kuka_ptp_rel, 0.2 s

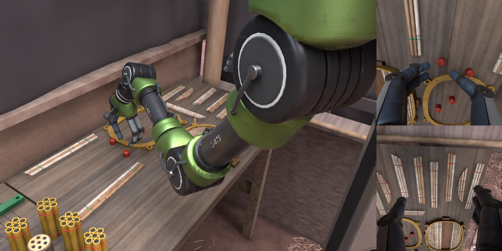R joints 63 22 107 36 -104 134, 362 -639 162, 0 0 -100, -100 0 0, 126, tips 0 -75 146, 12 74 147, -12 74 147. L joints -38 29 78 -18 -75 -150, 577 -128 69, -6 1 -100, 99 -13 -6, 37, tips 0 28 145, 12 -26 146, -12 -27 147. Torso joints 597. Base. Camera 52 601 675, 34 -78 -53, -90 -43 5

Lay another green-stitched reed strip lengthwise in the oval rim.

L: PTP_REL {A1 3.44, A2 2.93, A3 -5.01, A4 1.42, A5 3.74, A6 -2.54}
L: GRIP(36.8)
